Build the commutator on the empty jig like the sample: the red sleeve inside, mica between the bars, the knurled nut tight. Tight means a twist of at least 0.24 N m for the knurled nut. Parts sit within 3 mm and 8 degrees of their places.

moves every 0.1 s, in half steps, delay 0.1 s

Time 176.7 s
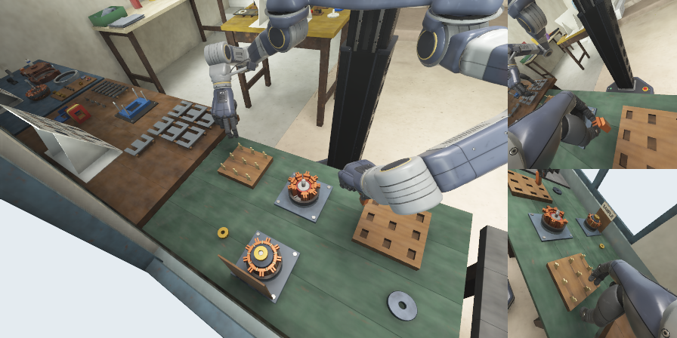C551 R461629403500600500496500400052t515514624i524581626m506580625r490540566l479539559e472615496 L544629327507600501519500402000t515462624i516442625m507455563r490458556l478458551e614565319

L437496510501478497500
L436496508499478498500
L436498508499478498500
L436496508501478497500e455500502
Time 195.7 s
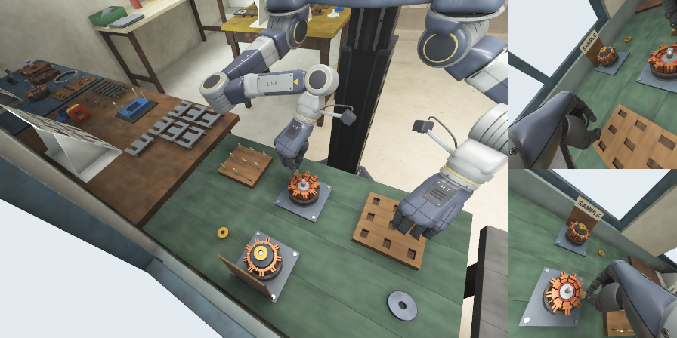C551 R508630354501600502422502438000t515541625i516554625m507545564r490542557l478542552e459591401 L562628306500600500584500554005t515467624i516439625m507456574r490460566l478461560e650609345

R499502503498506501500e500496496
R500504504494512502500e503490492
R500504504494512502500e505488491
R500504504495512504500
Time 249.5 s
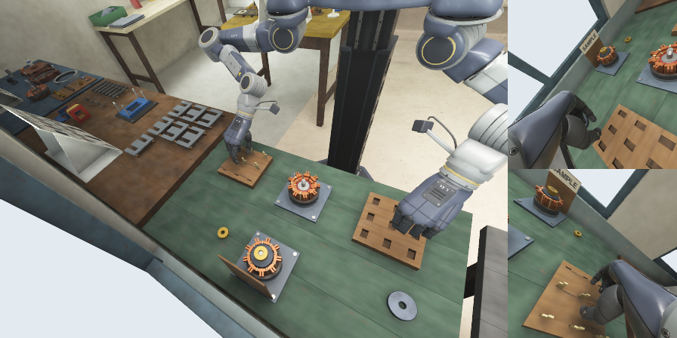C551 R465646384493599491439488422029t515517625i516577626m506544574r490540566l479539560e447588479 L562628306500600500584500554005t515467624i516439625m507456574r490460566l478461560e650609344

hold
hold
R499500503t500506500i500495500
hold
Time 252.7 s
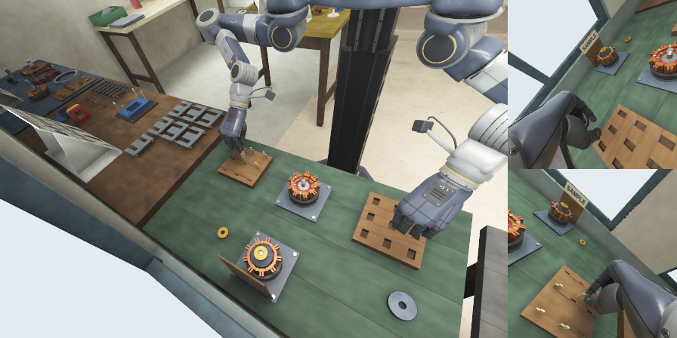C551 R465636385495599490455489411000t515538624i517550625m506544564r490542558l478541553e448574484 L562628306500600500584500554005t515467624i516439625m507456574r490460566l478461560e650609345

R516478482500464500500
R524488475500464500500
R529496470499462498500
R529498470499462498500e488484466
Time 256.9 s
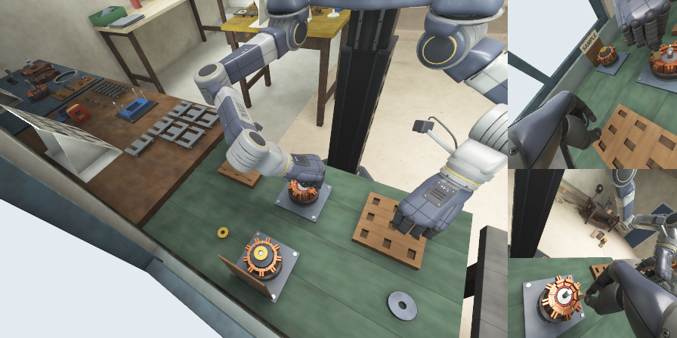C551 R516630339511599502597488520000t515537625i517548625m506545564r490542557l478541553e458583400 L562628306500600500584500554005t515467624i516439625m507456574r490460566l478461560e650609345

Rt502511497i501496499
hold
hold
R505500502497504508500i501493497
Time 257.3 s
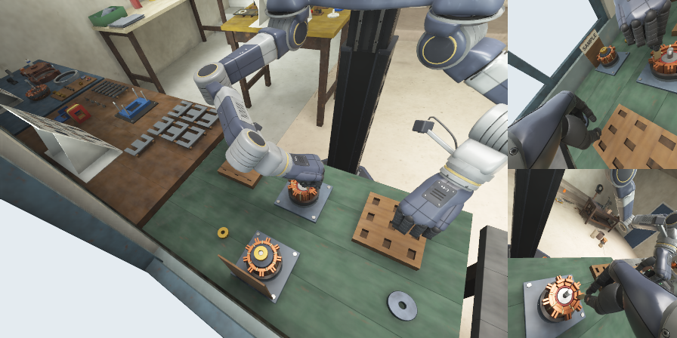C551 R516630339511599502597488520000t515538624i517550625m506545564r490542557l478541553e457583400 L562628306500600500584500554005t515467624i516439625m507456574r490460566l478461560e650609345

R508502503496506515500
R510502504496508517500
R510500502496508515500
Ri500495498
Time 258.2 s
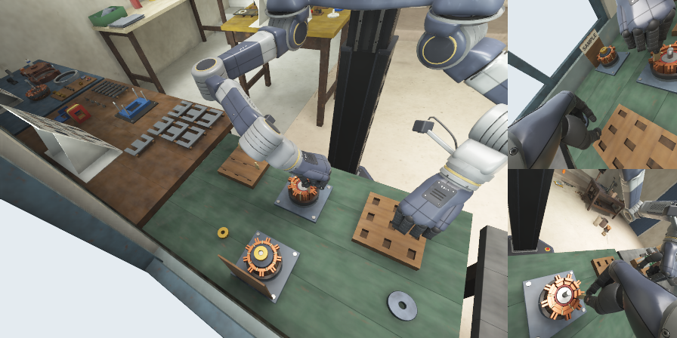C551 R517631339498600499599502514000t515537625i517549625m506545564r490542557l478541553e457579400 L562628306500600500584500554005t515467624i516439625m507456574r490460566l478461560e650609345

hold
R499500503499500498500
R499502503
R497506503e500498500
R500508504
R500510504
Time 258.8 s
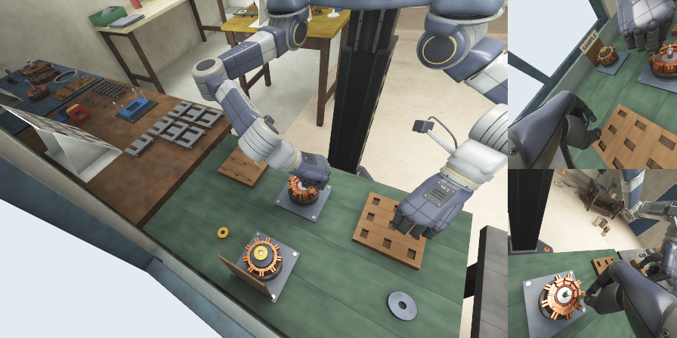C551 R517632339499600498599501514000t515537625i517549625m506545564r490542557l478541553e457579400 L562628306500600500584500554005t515467624i516439625m507456574r490460566l478461560e650609345

R500508504
hold
R501500502
hold
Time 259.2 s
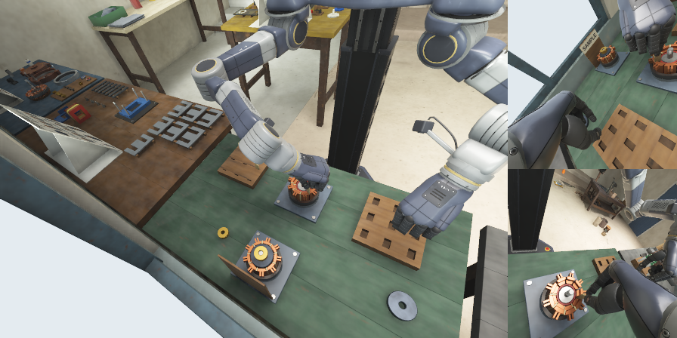C551 R517634339499600498599501514000t515537625i517549625m506545564r490542557l478541553e457580400 L562628306500600500584500554005t515467624i516439625m507456574r490460566l478461560e650609345

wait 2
R499502503
R499506503
R499510503
R499510503502500499500
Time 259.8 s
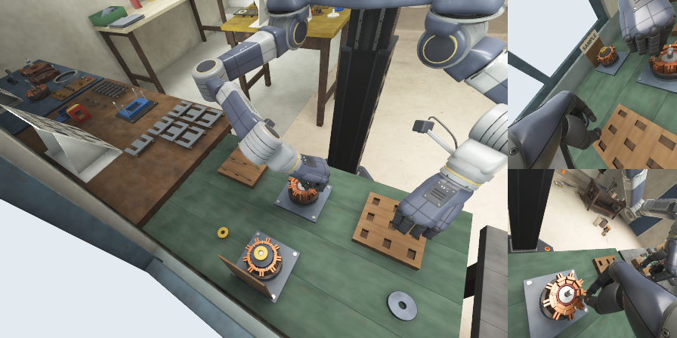C551 R517634339499600498599501514000t515537625i517549625m506545564r490542557l478541553e457580400 L562628306500600500584500554005t515467624i516439625m507456574r490460566l478461560e650609345

R501510502
R501510502
R499510503
R499510503
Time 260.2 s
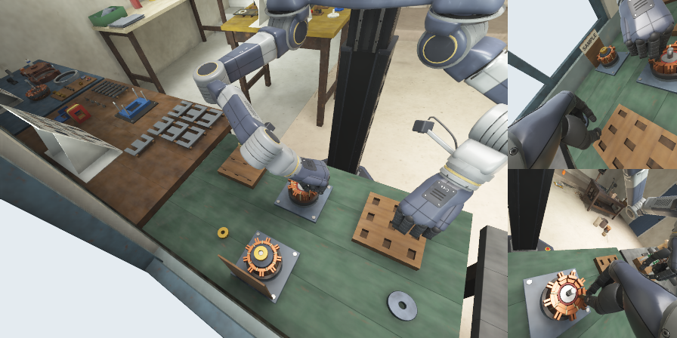C551 R517637339499600499599501514000t515537625i517549625m506545564r490542557l478541553e457582400 L562628306500600500584500554005t515467624i516439625m507456574r490460566l478461560e650609345

R499510503
hold
hold
R501500502
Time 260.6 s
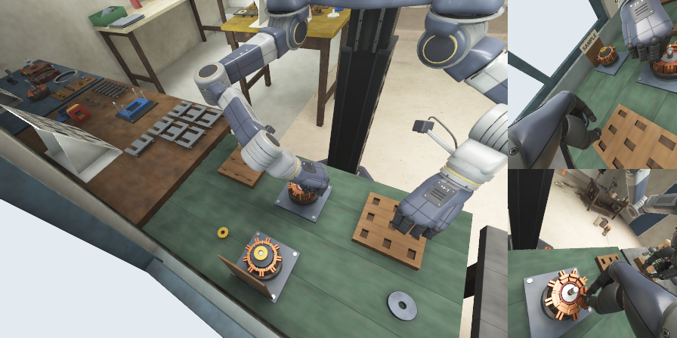C551 R517639339500600499599501514000t515537625i517549625m506545564r490542557l478541553e457583400 L562628306500600500584500554005t515467624i516439625m507456574r490460566l478461560e650609345

hold
hold
Rt502510497i501496499
R499498503500498500500t501504499i500498500
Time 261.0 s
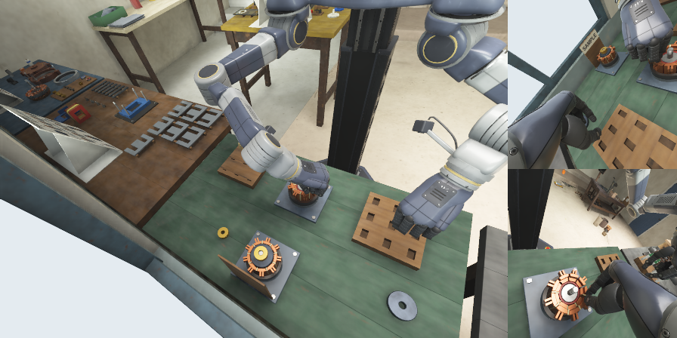C551 R517639339499600499599501514000t515537625i517549625m506545564r490542557l478541553e457583400 L562628306500600500584500554005t515467624i516439625m507456574r490460566l478461560e650609345

Rt500499500i500501500
Rt500498500i500501500
Rt500497500i499503501
Rt500497500i499505502
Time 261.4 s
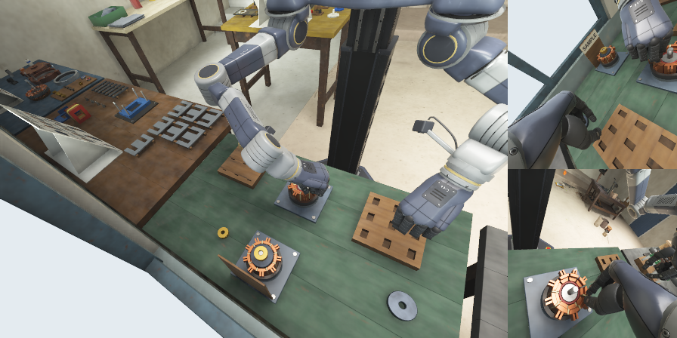C551 R517639339499600499599501515000t515535625i517549625m506545564r490542557l478541553e458583400 L562628306500600500584500554005t515467624i516439625m507456574r490460566l478461560e650609345

Rt501492499i498516501m500499503r500500502l500500502
Rt500495499i498512500m500500506l500499504
Rt500500499i499507499m500500506r500498506
Rt500504500m500501504r500499505l500500503
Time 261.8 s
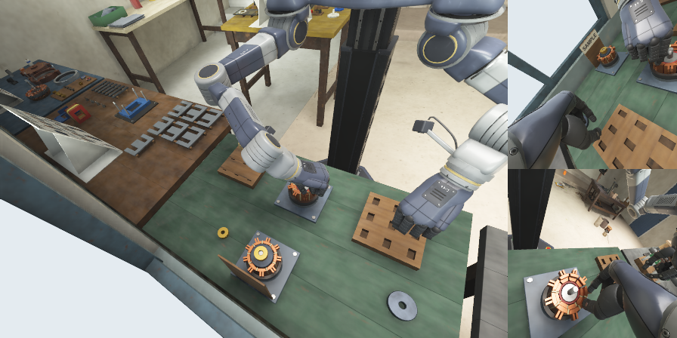C551 R517639339499600499599501515008t515528624i515560626m506544567r490542559l478540554e458583400 L562628306500600500584500554005t515467624i516439625m507456574r490460566l478461560e650609345

Rm500500502r500501503l500500502
Rm500500502r500500502
Rr500500502l501500501
Rm500500502l501500501
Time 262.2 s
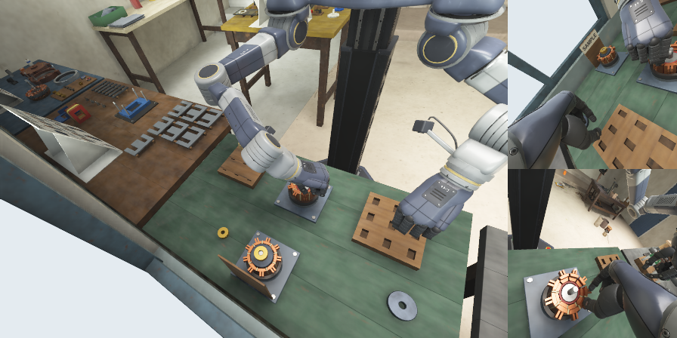C551 R517639339499600499599501515006t515532624i515562625m507544572r490541564l478540558e458583400 L562628306500600500584500554005t515467624i516439625m507456574r490460566l478461560e650609345

Rr500499501
Rm500499501l500499501
R500486504m500499501
R500468504e497478499
R486462519500492500500
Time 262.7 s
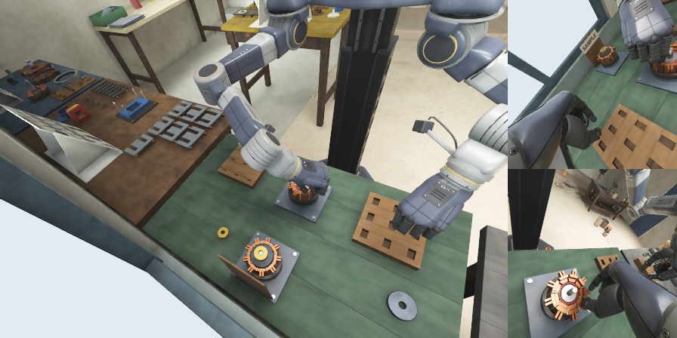C551 R517637339499600499599501515005t515532624i515562625m507544574r490540566l478539559e457583400 L562628306500600500584500554005t515467624i516439625m507456574r490460566l478461560e650609345

R464470539501480497500
R449482554500472496500
R442494562503468497500e476500534
R438502563503466497500
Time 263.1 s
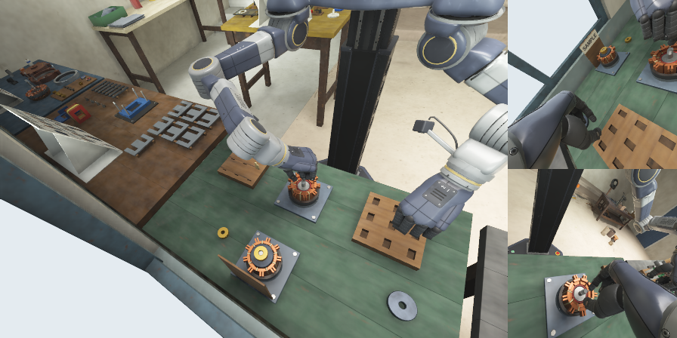C551 R509632348501600499595499530005t515532624i515562625m507543574r490540566l478539559e453580405 L562628306500600500584500554005t515467624i516439625m507456574r490460566l478461560e650609345

R436508560503466497500e480504535
R436514558503466497500
R436516558503466497500
R436516560503466497500e486504528
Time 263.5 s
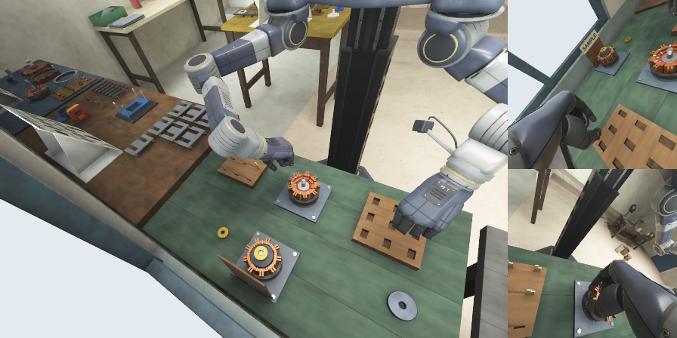C551 R495634361504600502584496554005t515532624i515562625m507543574r490540566l478539559e448581413 L562628306500600500584500554005t515467624i516439625m507456574r490460566l478461560e650609345

R436514560504466498500e485476526
R437516557504466498500e487452521
R438520555506468498500e492456517
R456528539504478498500e497472508
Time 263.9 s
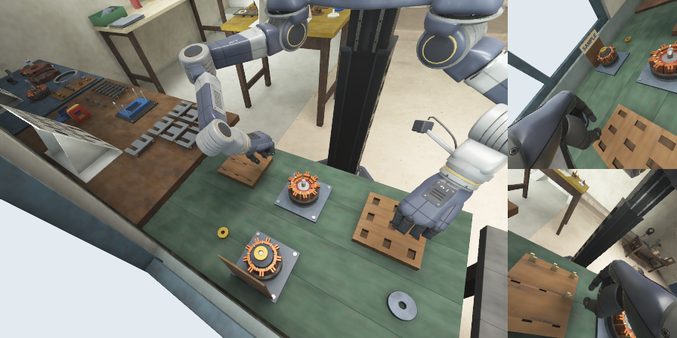C551 R481638374506600505567493574005t515532624i515562625m507543574r490540566l478539559e445577420 L562628306500600500584500554005t515467624i516439625m507456574r490460566l478461560e650609345

R481536517e502492495
R495528504
hold
hold
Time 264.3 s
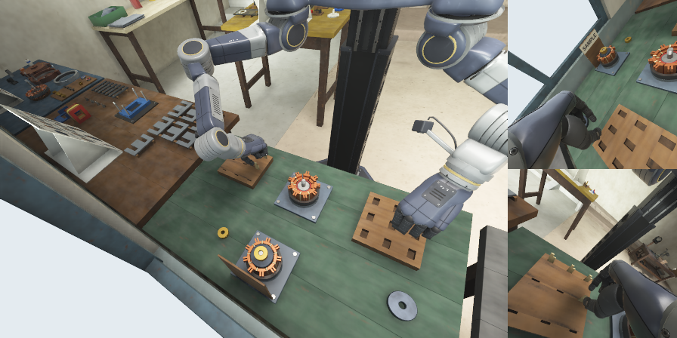C551 R476644377506600507562491578005t515532624i515562625m507543574r490540566l478539559e444574421 L562628306500600500584500554005t515467624i516439625m507456574r490460566l478461560e650609345

R502500504500498500500
hold
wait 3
R502498499
hold
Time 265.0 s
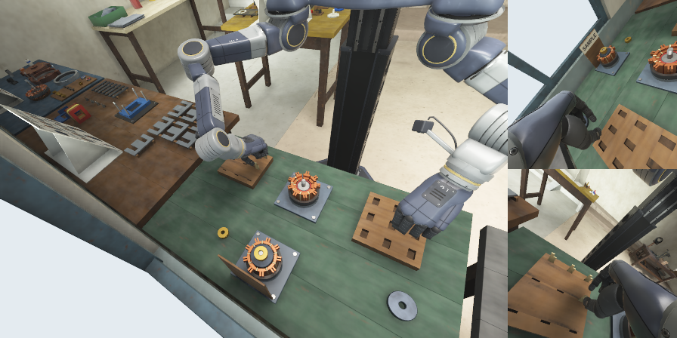C551 R476644377506600507561491578005t515532624i515562625m507543574r490540566l478539559e445574421 L562628306500600500584500554005t515467624i516439625m507456574r490460566l478461560e650609345

R503500501
hold
hold
R499506503
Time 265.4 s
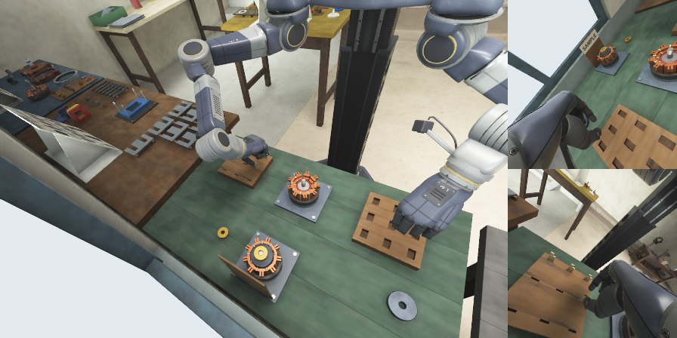C551 R477644377506600507561491578005t515532624i515562625m507543574r490540566l478539559e445574420 L562628306500600500584500554005t515467624i516439625m507456574r490460566l478461560e650609345

R499514503
R499516503
R501514502
R501510502
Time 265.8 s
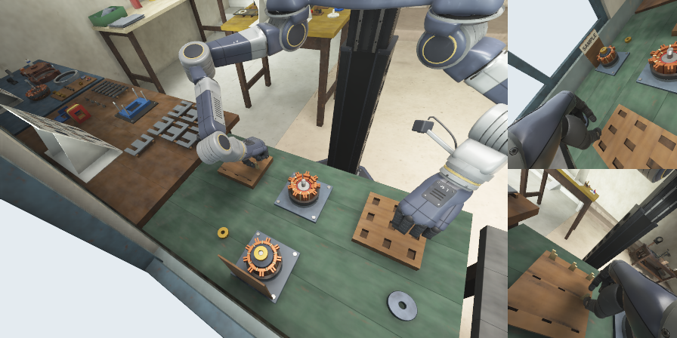C551 R476647377506600507562491578005t515532624i515562625m507543574r490540566l478539559e445576420 L562628306500600500584500554005t515467624i516439625m507456574r490460566l478461560e650609345

hold
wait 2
Rt500505500i501495500
hold
Rt500505500i501495500
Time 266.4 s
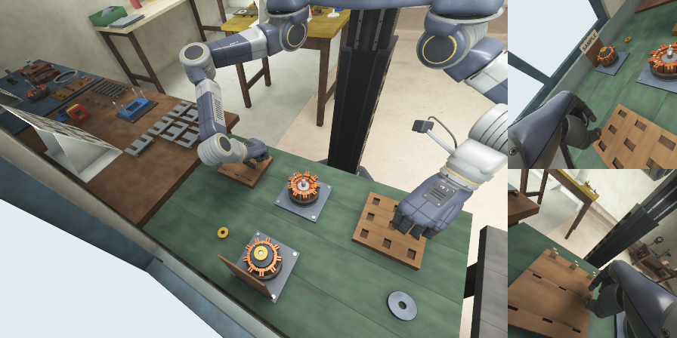C551 R476648377506600507561491578004t515533624i515561626m507543574r490540566l478539559e445577420 L562628306500600500584500554005t515467624i516439625m507456574r490460566l478461560e650609345

Rt500505500i501495500
Rt500505500i500495500
Rt500505500i500495500
Rt500503499i500496499
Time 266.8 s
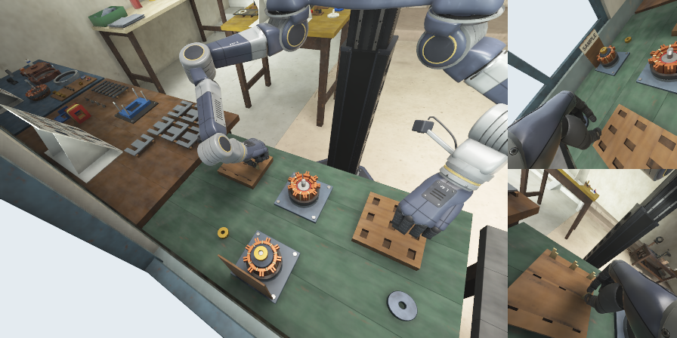C551 R476648377506600507562491578000t515539625i517555626m507543574r490540566l478539559e445577420 L562628306500600500584500554005t515467624i516439625m507456574r490460566l478461560e650609345

Rt500507497i501492497m500500497r500501498l501501498
Ri501493497r500500497
Rt501509497i502491497m500500497r500500497l501500497
Rm500500497r500500497l500500498
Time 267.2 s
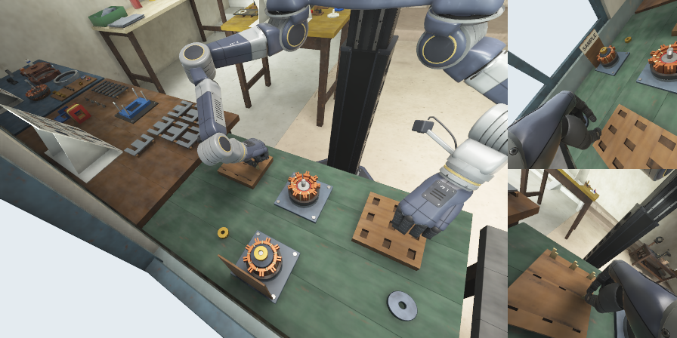C551 R476648377506600507562491578000t515540624i516553626m507544572r490540564l479540558e445577420 L562628306500600500584500554005t515467624i516439625m507456574r490460566l478461560e650609345

Rm500500497r500500497l500500498
Rm500500497r500500497l500500498
R501496502
R501492502m500500497r500501498l500501498
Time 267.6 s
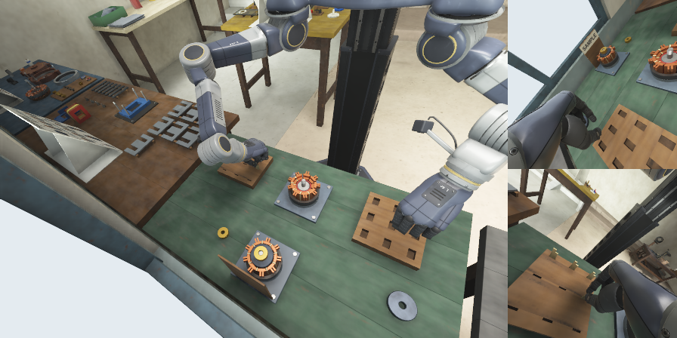C551 R476648377506600507562491578000t515540624i517553626m507544568r490540560l479540555e445577420 L562628306500600500584500554005t515467624i516439625m507456574r490460566l478461560e650609345

R499488503
R499482503e500486500
R501470502500508500500m500501499r499501499l500501499
R499458503500520500500
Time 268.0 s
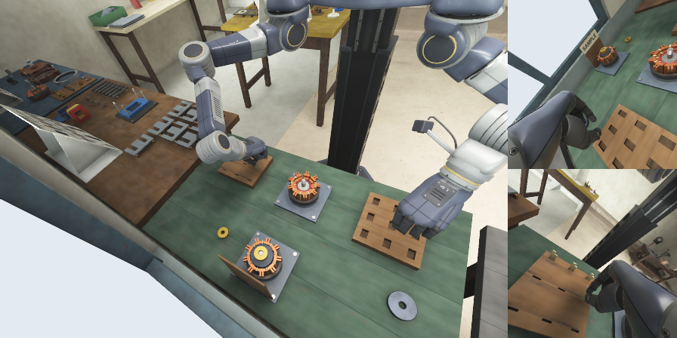C551 R476645377506600507562491578000t515540624i517553626m507544566r491541559l479541553e445575420 L562628306500600500584500554005t515467624i516439625m507456574r490460566l478461560e650609345

R499452503500528500500
R499454503500532500500e491476530
R510462498500534500500
R525472487500536500500
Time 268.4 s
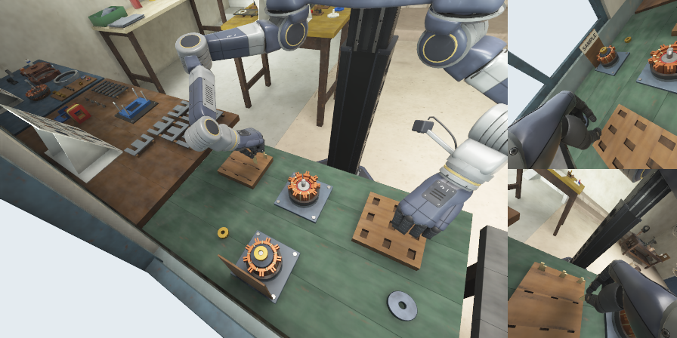C551 R476636377507600506576491565000t515540624i517553626m507545565r490542558l478542552e443570426 L562628306500600500584500554005t515467624i516439625m507456574r490460566l478461560e650609345

R539482479500534500500e500496504
R547490473500532500500
R555494470500532500500e502500495
R557494471499532498500
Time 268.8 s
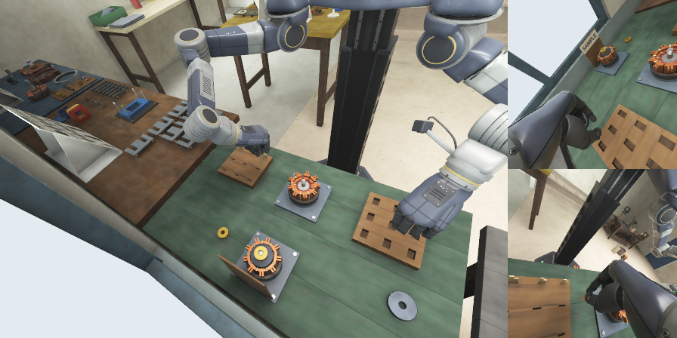C551 R484631372508600504590491543000t515540624i517553626m507545565r490542558l478542552e442569428 L562628306500600500584500554005t515467624i516439625m507456574r490460566l478461560e650609345

R558494473499532498500e501498493
R556494474498532501500
R554494473498532501500
R555494472499532498500e504494490
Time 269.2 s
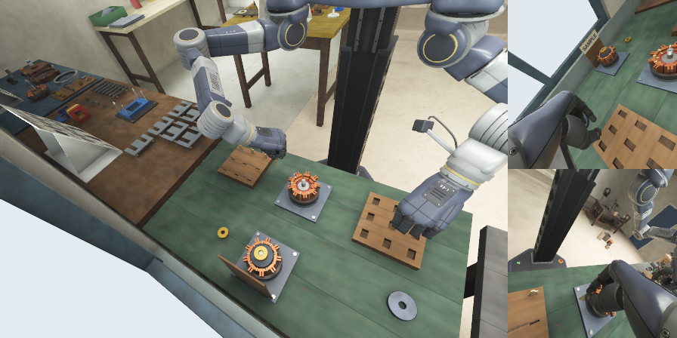C551 R497630366508600502598491520000t515540624i517553626m507545565r490542558l478542552e443568426 L562628306500600500584500554005t515467624i516439625m507456574r490460566l478461560e650608345

R555492472499532498500
R555492470498530501500
R548496475498526501500t502508498r500501499e508488483
R533504486498518501500
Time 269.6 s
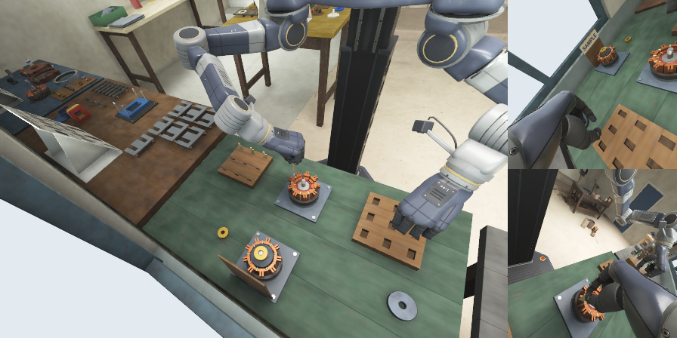C551 R509629358509600500600491496000t515540624i517553626m507545565r490542558l478542552e444566423 L562628306500600500584500554005t515467624i516439625m507456574r490460566l478461560e650609345

R517506495499510498500
R504504500499504498500
hold
hold
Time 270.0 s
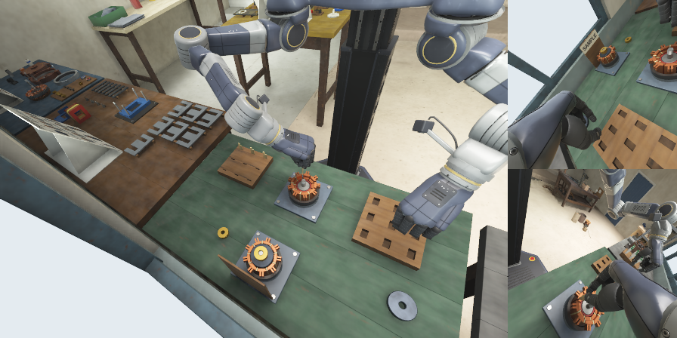C551 R514630356509600499599491486000t516540625i517553626m507545565r490542557l478542552e445565421 L562628306500600500584500554005t515467624i516439625m507456574r490460566l478461560e650609345

hold
R502504499497504499500
R503510497497508499500
hold
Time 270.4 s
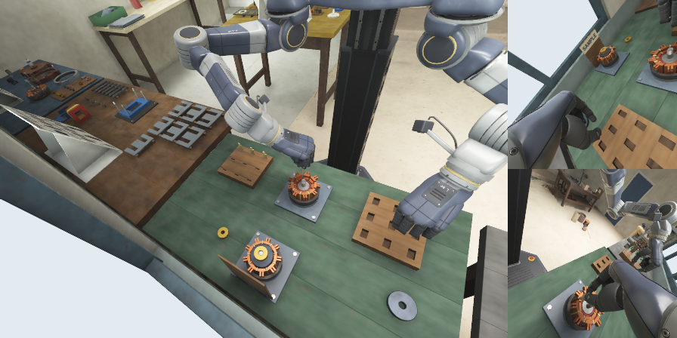C551 R514630356509600498598491485000t516540625i517553626m507545565r490542557l478542552e445566422 L562628306500600500584500554005t515467624i516439625m507456574r490460566l478461560e650609345

R501502502
hold
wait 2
R499500503
R497502503499502498500
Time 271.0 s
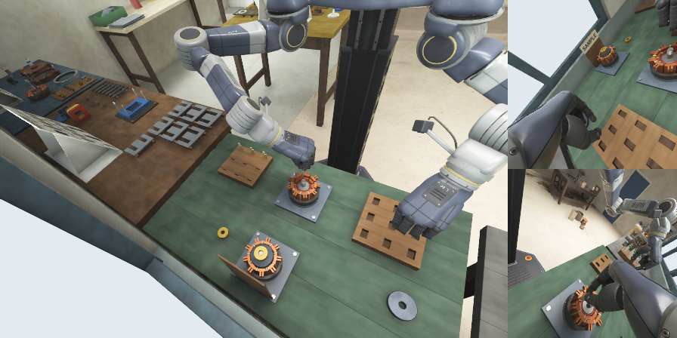C551 R514631355509600498598490483000t516540625i517553626m507545565r490542557l478542552e445566422 L562628306500600500584500554005t515467624i516439625m507456574r490460566l478461560e650609345

R497504503498504496500
R499506503
R499508503
R501508502
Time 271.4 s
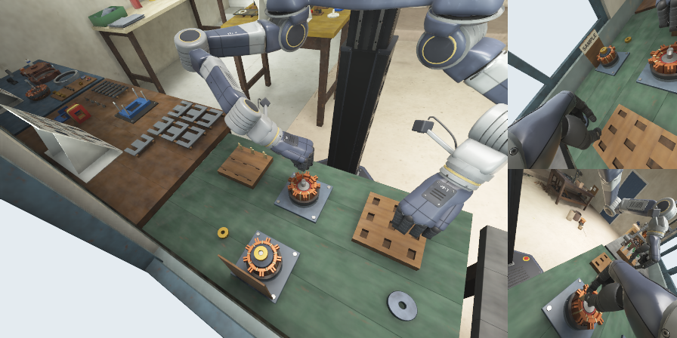C551 R514633356511599497598489481000t516540625i517553626m507545565r490542557l478542552e444568423 L562628306500600500584500554005t515467624i516439625m507456574r490460566l478461560e650609345

R501506502
hold
hold
hold
R501502502
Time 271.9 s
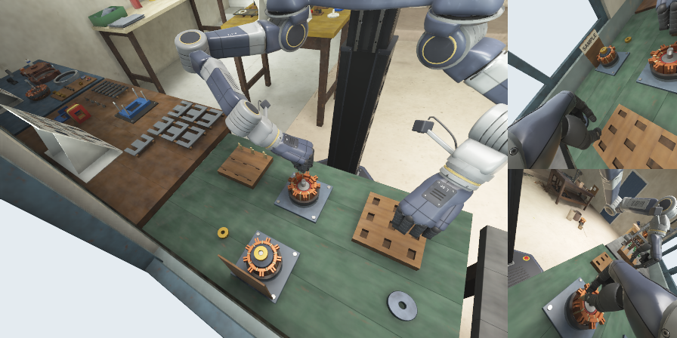C551 R514634356511599497598489481000t516540625i517553626m507545565r490542557l478542552e444569423 L562628306500600500584500554005t515467624i516439625m507456574r490460566l478461560e650609345

R501506502
R501510502501500502500e503498492
R501510502
R501510502
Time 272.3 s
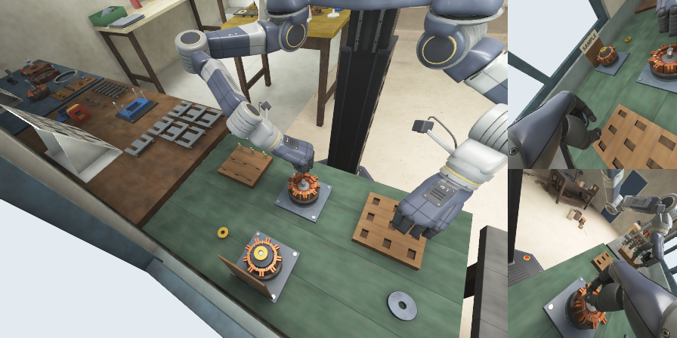C551 R514636356510599497598490481000t516540625i517553626m507545565r490542557l478542552e444569423 L562628306500600500584500554005t515467624i516439625m507456574r490460566l478461560e650609345

R499510503
R499510503
R501512502t502509497i500492497
R501508502501500502500
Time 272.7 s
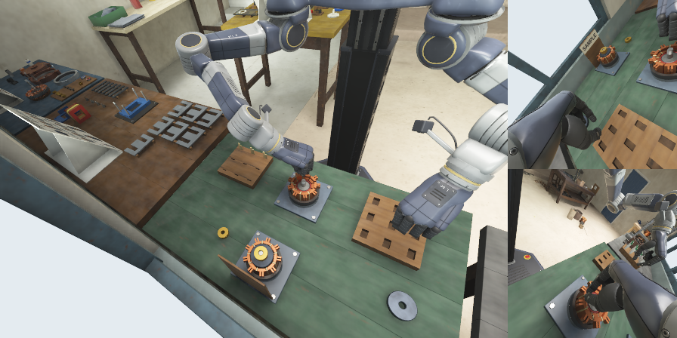C551 R514638356510599497598490481000t516540625i517553626m507545565r490542557l478542552e444570422 L562628306500600500584500554005t515467624i516439625m507456574r490460566l478461560e650609345

hold
R501500502
hold
hold
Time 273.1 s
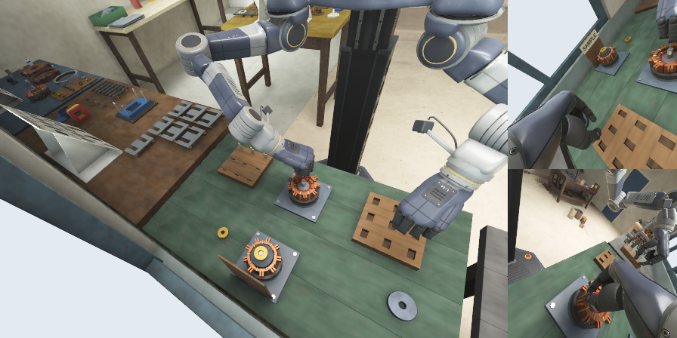C551 R514639355509600498598490481000t516541625i516553626m507545565r490542557l478542552e444570422 L562628306500600500584500554005t515467624i516439625m507456574r490460566l478461560e650609345

hold
Rt501504499i501496499
Rt499500500i500499500
Rt500498500i500501500
Rt500497500i499502500
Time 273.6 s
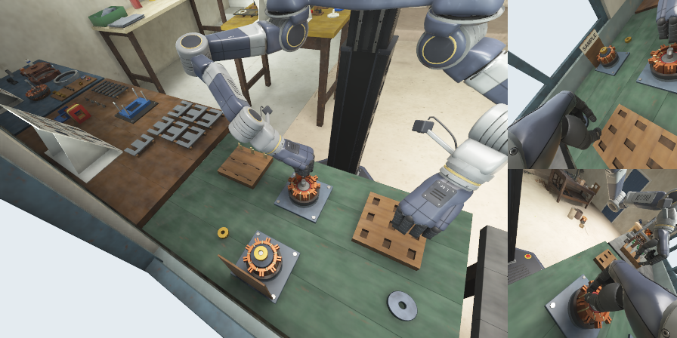C551 R514639355509600498598490481000t516540625i516554626m507545565r490542557l478542552e444570421 L562628306500600500584500554005t515467624i516439625m507456574r490460566l478461560e650609345

Rt501497500i500504500
Rt500493500i499507500m500500502r500500502l500500502
Rt500495500l500498504
Ri499504499m500498505r500498506l500499503
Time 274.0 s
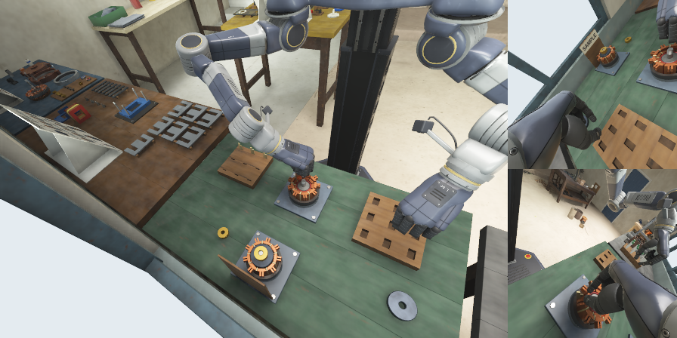C551 R514639355509600498598490481001t516536625i516558626m507545565r490542558l478542553e444570422 L562628306500600500584500554005t515467624i516439625m507456574r490460566l478461560e650609345

Rl501498503
Rm500500502r500500503l501499503
Rm500500502r500500502l501499503
Rm500500502r500500502
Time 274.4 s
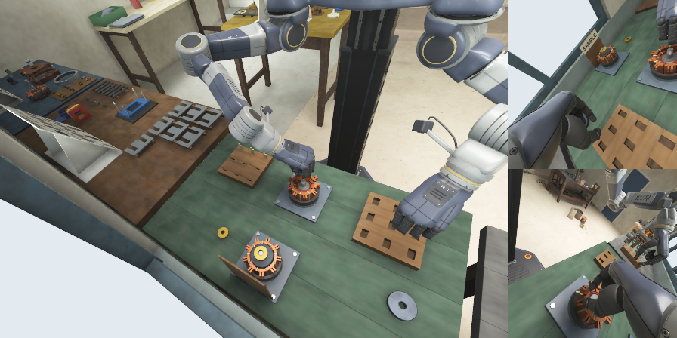C551 R514639355509600498598490481005t516533625i515561625m507543570r490541563l479539558e444570421 L562628306500600500584500554005t515467624i516439625m507456574r490460566l478461560e650609345

Rm499499503
Rm499500502r500500501l500500501
Rm500501502r500500501
R499496503t500491499i500508500
R499490503t500484499i500515500
R497490508
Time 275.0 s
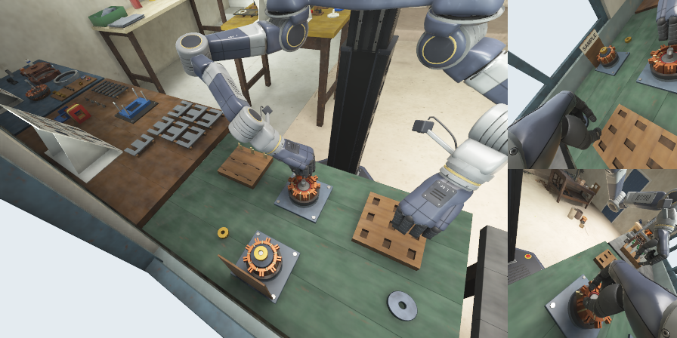C551 R514639355509600498598490481008t516531625i515563625m506544574r490541566l479539560e444570422 L562628306500600500584500554005t515467624i516439625m507456574r490460566l478461560e650609345

R492494517e494494516
R488498523
R487500525
R487502525
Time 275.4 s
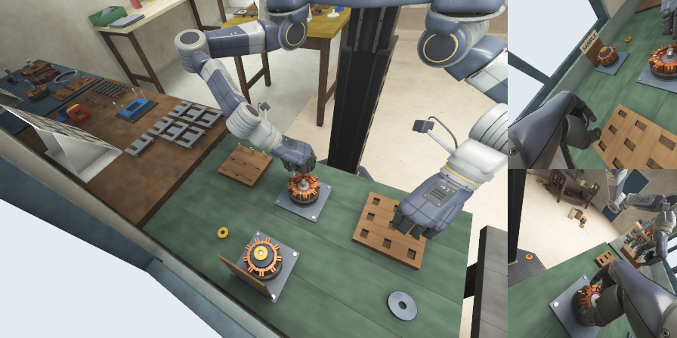C551 R512637358509600498598490481028t515517624i515577625m507544574r490541566l479539560e443569425 L562628306500600500584500554005t515467624i516439625m507456574r490460566l478461560e650608345

R487500525e493496525
R487500525
R484502524
R487508521
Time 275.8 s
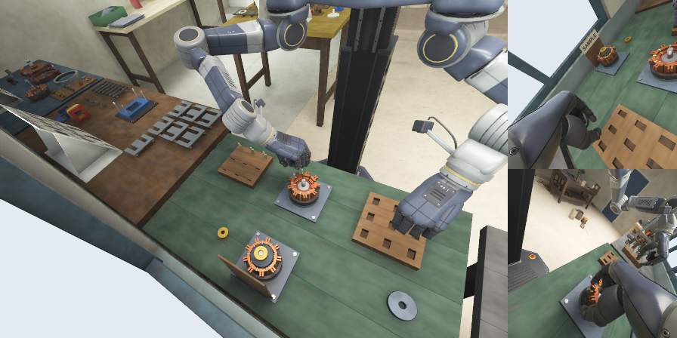C551 R509638363509600498598490481029t515517624i515577625m507544574r490541566l479539560e442569431 L562628306500600500584500554005t515467624i516439625m507456574r490460566l478461560e650609345

R493518514
R499522507
R499518503e500506496
R501512502
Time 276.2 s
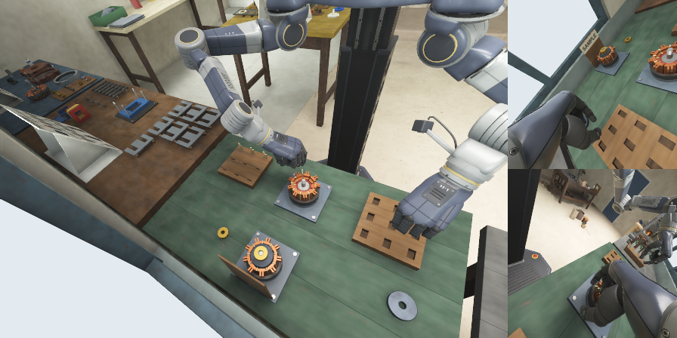C551 R507641366509600498598490481029t515516624i515577625m507544574r490541566l479539560e441571433 L562628306500600500584500554005t515467624i516439625m507456574r490460566l478461560e650609345

R501504502
hold
hold
R500498500
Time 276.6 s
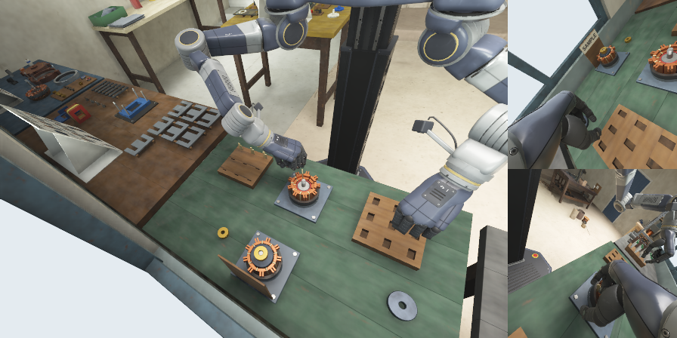C551 R507643366509600498598490481029t515516624i515577625m507544574r490541566l479539560e441571433 L562628306500600500584500554005t515467624i516439625m507456574r490460566l478461560e650608345

R498498496
R499498492
R501496491
R501496491
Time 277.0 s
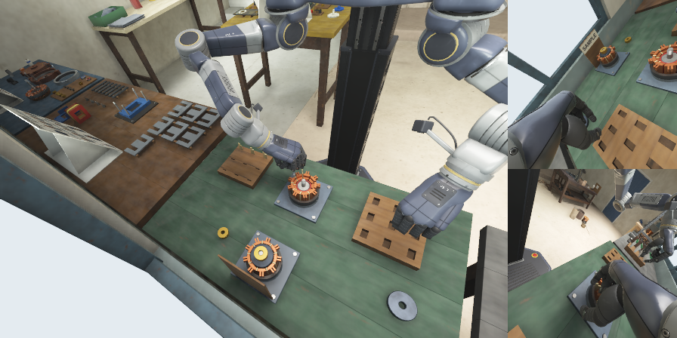C551 R507643365509600498598490481029t515516624i515577625m507544574r490541566l479539560e441571432 L562628306500600500584500554005t515467624i516439625m507456574r490460566l478461560e650608345

R499496492
R499496492
R499498494
R499498494
